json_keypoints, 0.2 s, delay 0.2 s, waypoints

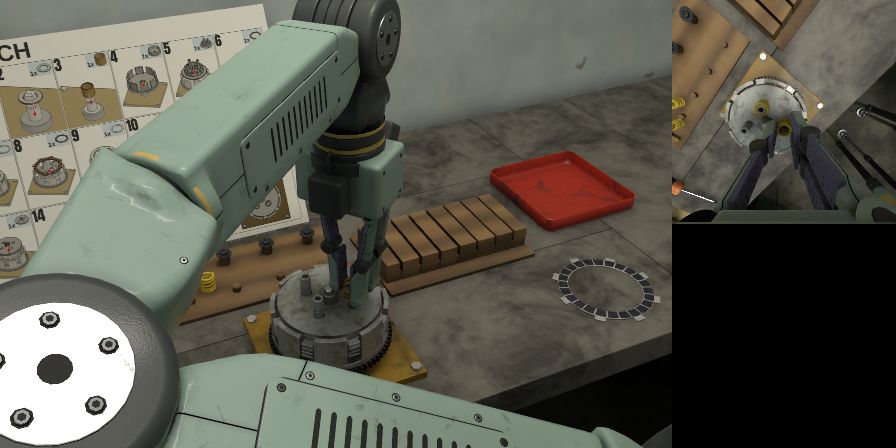R 614 14 112, 0 0 -100, -86 -50 0, 17. Base. Camera 167 286 538, 71 -41 -57, -51 -86 -3
{"arm": {"points": [614.2, 14.2, 231.9, 630.2, 23.0, 111.9, 598.5, 4.6, 111.9]}, "base": [0.0, 0.0, 0.000]}

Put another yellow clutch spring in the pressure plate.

{"arm": {"points": [614.9, 14.0, 227.3, 629.8, 22.0, 107.3, 600.1, 5.1, 107.3]}, "base": [-0.4, 0.0, 0.000]}
